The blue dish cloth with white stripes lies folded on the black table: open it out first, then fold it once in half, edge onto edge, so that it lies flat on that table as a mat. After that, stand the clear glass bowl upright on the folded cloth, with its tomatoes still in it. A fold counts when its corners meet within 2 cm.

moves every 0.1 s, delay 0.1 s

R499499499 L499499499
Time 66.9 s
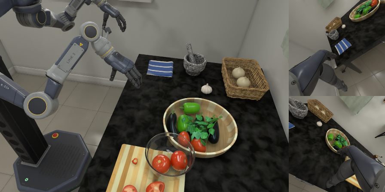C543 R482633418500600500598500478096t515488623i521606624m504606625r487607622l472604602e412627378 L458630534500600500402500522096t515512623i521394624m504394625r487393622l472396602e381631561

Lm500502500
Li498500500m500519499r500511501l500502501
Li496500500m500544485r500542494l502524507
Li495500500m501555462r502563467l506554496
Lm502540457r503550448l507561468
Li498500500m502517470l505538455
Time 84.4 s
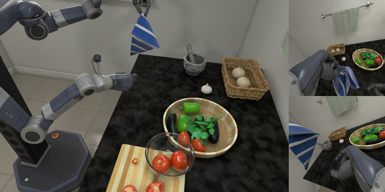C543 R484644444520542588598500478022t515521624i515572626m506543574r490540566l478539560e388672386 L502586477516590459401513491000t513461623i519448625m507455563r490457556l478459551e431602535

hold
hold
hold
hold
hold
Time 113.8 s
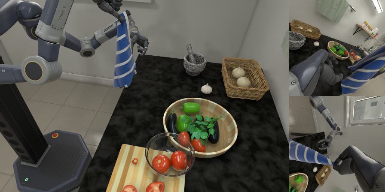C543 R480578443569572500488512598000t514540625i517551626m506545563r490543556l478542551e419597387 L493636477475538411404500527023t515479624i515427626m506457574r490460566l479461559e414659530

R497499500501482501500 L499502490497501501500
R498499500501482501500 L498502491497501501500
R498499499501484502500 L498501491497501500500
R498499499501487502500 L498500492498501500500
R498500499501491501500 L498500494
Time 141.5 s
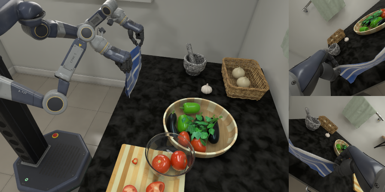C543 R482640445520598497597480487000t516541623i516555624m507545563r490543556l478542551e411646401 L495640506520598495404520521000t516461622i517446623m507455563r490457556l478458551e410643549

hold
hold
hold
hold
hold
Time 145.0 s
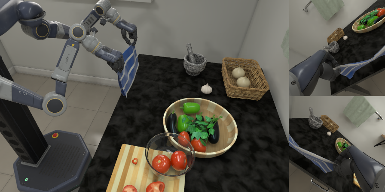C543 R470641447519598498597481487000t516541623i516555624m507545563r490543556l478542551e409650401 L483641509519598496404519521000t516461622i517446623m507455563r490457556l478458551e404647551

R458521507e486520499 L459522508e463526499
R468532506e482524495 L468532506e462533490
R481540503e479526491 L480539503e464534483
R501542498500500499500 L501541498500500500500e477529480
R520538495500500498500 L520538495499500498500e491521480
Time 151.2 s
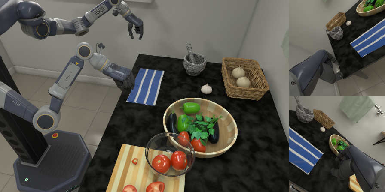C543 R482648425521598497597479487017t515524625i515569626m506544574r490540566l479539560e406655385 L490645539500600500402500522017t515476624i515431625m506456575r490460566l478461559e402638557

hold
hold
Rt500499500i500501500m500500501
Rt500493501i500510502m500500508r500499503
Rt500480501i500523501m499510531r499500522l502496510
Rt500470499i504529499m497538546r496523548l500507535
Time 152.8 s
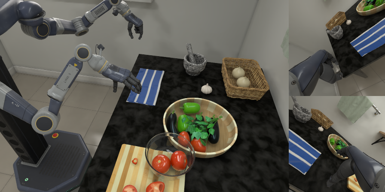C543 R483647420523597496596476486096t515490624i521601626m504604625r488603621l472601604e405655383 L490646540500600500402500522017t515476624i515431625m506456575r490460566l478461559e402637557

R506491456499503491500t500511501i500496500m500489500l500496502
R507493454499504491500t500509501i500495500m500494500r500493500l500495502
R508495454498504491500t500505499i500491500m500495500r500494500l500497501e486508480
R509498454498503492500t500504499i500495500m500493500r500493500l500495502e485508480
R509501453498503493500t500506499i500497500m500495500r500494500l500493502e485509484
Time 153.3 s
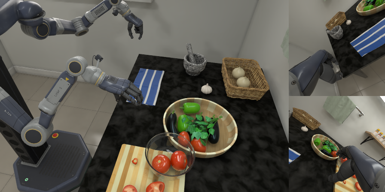C543 R488643397538592492590461480075t515503625i521592626m504594625r488593621l472594607e398660373 L490645539500600500402500522017t515476624i515431625m506456575r490460566l478461559e402637557

R510502453499504492500t500504500i500495500m500494500r500495500l501491502e485508486
R511503454499504492500i500491500m500495500r500495500
R511504455498503493500t500503500i500490500m500495500r500495500l500496500
R511506457498503494500t500506500i500496500m500495500r500495500l500497499
R511506461498502495500t500508500i500496500m500495500r500495500l500497499
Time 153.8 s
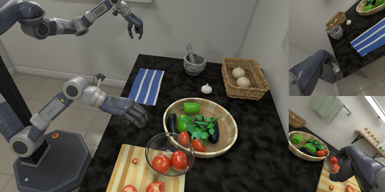C543 R494644371550586486582449477060t515508625i521581626m504584625r488584621l473584610e390664365 L490645539500600500402500522017t515476624i515431625m506456575r490460566l478461559e402637557

R508505469499502496500t500503500m500495500r500495500l500497500
R505504478499502497500t500503500m500496500
R502503488t500503499i500497499m500499499
R500501496500500499500t500501500i500499500m500498500
Rt500501500m500499500
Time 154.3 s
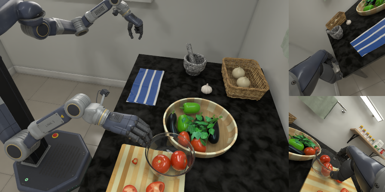C543 R499647356554582482578443475047t515516625i521577626m504578625r488578621l473579609e387665362 L490645539500600500402500522017t515476624i515431625m506456575r490460566l478461559e402637557

Ri500501500
R499500499
R504507499
R509515499
R510520500
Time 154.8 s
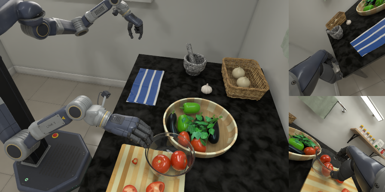C543 R501649356554582483578443475045t515517625i521577625m504577625r488578621l473579609e387665363 L490645539500600500402500522017t515476624i515431625m506456575r490460566l478461559e402637557

R508521499
R505520499
R502519499
R501518499
R500516498
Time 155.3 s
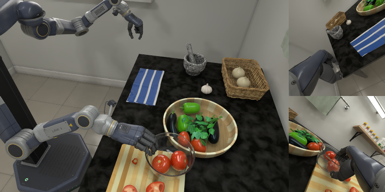C543 R504660356554582483578443475045t515517625i521577625m504577625r488578621l473579609e386668365 L490645539500600500402500522017t515476624i515431625m506456575r490460566l478461559e402637557

R500510499
R499504499
hold
Rt500503500i500498500m500498500r500498500l500499500
Rt500505500i500495500m500495500r500495500l500496500
Rt500505500m500495500
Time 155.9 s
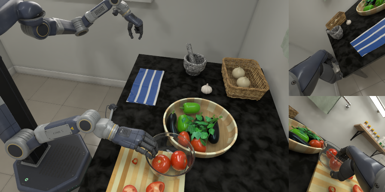C543 R505664356555582483578443475045t515517625i521577625m504577625r488578621l473579609e384669366 L490645539500600500402500522017t515476624i515431625m506456575r490460566l478461559e402637557

Rt500505500i500495500m500495500r500495500l500496500
Rt500505500i500495500m500495500r500495500l500496500
Rt500505500i500495500m500495500r500495500l500496500
Rt500505500i500495500m500495500r500495500l500501500
Rt500505500i500495500m500495500r500495500
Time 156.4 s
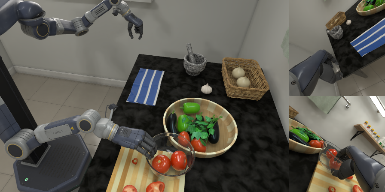C543 R505664356555582483578443475028t515525625i521568625m504568625r488569621l472573609e384669366 L490645539500600500402500522017t515476624i515431625m506456575r490460566l478461559e402637557

Rt500505500i500495500m500495500r500496500
Rt500505500i500495500m500495500r500495500
Rt500505500i500495500m500495500r500495500
Rt500505500i500495500m500495500r500495500
Rt500505500i500495500m500495500r500498500
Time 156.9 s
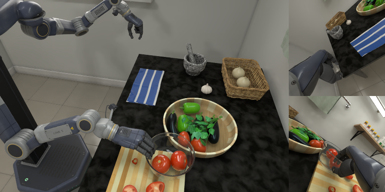C543 R505664356555582483578443475013t515532625i521560625m504560625r488562622l473575609e384669366 L490645539500600500402500522017t515476624i515431625m506456575r490460566l478461559e402637557

Rt500505500i500494500m500495500r500501500
Rt500505500i500494500m500495500
Rt500501500i500495500m500495500
Rt501514495i499493497m500497498r500498499
Rt504531484i499483491m501493495r500496499l500499500
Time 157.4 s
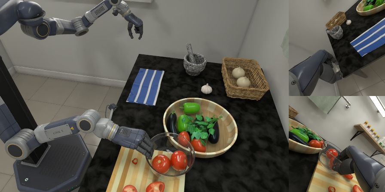C543 R505664356555582483578443475003t515537625i521555627m504554626r488562622l473575609e384669366 L490645539500600500402500522017t515476624i515431625m506456575r490460566l478461559e402637557

Rt506544473i498477487m501490493r500494498l500498500
Rt506541474m501488493
Rt505540475r501494498l500498500
Rt506539476i497477488l500498500
Rl500497500
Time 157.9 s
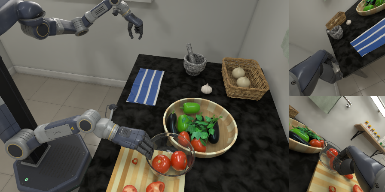C543 R505665356554582483579443475000t516541624i522553625m506554625r488561621l472574609e384669366 L490646539500600500402500522017t515476624i515431625m506456575r490460566l478461559e402637557

hold
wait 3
R498497499
hold
hold
R497487500499501496500l501498500
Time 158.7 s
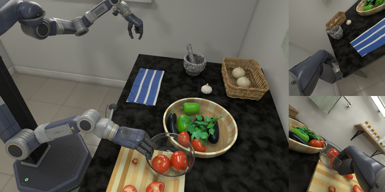C543 R505664356554582483579443475000t516541624i521553625m506554625r488560621l472573609e384669366 L490646539500600500402500522017t515476624i515431625m506456575r490460566l478461559e402637557

R494477500499501494500
R490472504499500494500e497500496
R484470508499498495500l499498500e495501496
R476473517499496496500e492506500
R471477526499495497500e489509504
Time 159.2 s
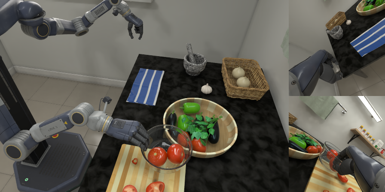C543 R500653358559579483575438477000t516540624i521554625m506553625r488559621l473571609e383669365 L490645539500600500402500522017t515476624i515431625m506456575r490460566l478461559e402637557

R469482532499494497500i498476487l501498500e488510506
R471485536499493498500e488509507
R475491539499493499500e491508509
R480494542500493498500e494507510
R487497545500493498500
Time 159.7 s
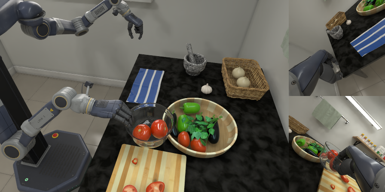C543 R486646378562578489577437486000t516540624i521554625m506553625r488558621l473570609e377674368 L490645539500600500402500522017t515476624i515431625m506456575r490460566l478461559e402637557

R492497546499493498500
R495498547499494499500
R496498546500495498500
R497497546500494497500
R498497546500494498500
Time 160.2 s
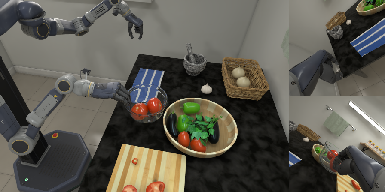C543 R483646404563578497577437495000t516541624i521554625m506553625r488558621l474569609e380675374 L490646539500600500402500522017t515476624i515431625m506456575r490460566l478461559e402637557

R499497546500494498500e515493509
R499497546500495497500
R498498546500494498500
R497498545500493498500
R497500545500493498500
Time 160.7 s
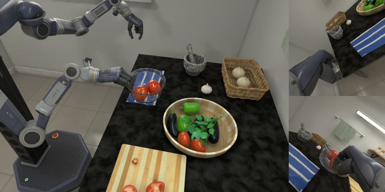C543 R484646431563578504578437504000t516540624i521554625m506553625r488558621l474569609e387672381 L490646539500600500402500522017t515476624i515431625m506456575r490460566l478461559e402638557

R498501545500493498500
R498503545500493498500
R498504544500494497500e511492515
R499507542500495498500
R500509536500496498500t504539476m499489494l501499499
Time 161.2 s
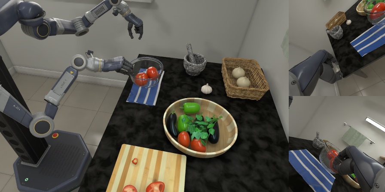C543 R484649456562577511576437514000t516541624i521554625m506553625r488558621l474569609e394668389 L490646539500600500402500522017t515476624i515431625m506456575r490460566l478461559e402638557

R500514525500497498500
R500517514
R500518507m500490495l498499500
R499515504
R498508501
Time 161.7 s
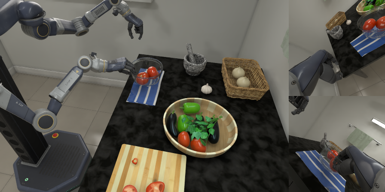C543 R485659467561578513576437517000t516541624i521554625m503553625r488558621l473569609e394668395 L490646539500600500402500522017t515476624i515431625m506456575r490460566l478461559e402638557

R498501500501500497500m501491495l500498500
hold
hold
hold
R498499498
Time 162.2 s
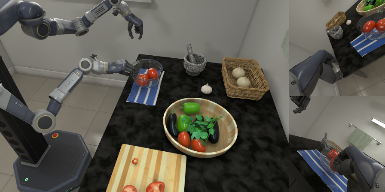C543 R485661468562577514575436516000t516541624i521554625m503553625r488558621l473568609e393669395 L490646539500600500402500522017t515476624i515431625m506456575r490460566l478461559e402638557

R498501499
R498503499
R498503499
R498503499
R498502499t504539477r500497499l501498500
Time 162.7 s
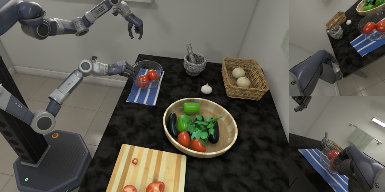C543 R485664468562577514575436516000t516540624i521554625m503553625r488558621l473568609e392670395 L490646539500600500402500522017t515476624i515431625m506456575r490460566l478461559e402638557

R498502499
R498502499
R498503499
R498502499
hold
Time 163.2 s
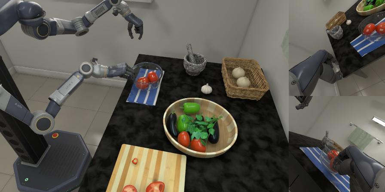C543 R485667468562577514575436516000t516540624i521554625m503553625r488558621l474568609e391671394 L490646539500600500402500522017t515476624i515431625m506456575r490460566l478461559e402638557

hold
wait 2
R498499499
R498500499
R498501499
R498501499
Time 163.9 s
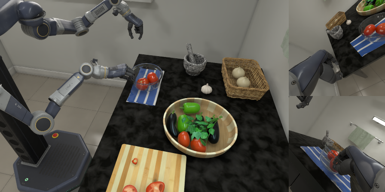C543 R485668468562577514575436516000t516540624i521554625m503553625r488558621l474568609e390671394 L490646539500600500402500522017t515476624i515431625m506456575r490460566l478461559e402638557

R498501499
hold
R498498499500500498500
R499497499
hold
